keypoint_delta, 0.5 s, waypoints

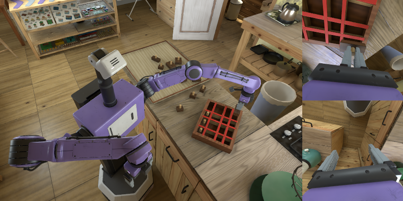R -46 730 269, 0 100 0, 64 0 77, 94. L 558 923 755, 0 100 0, 47 0 88, 14. Base. Camera 1067, 0 75 66, 100 0 0

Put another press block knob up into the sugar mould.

R500500500 L504525498497500496502500504 B500500500
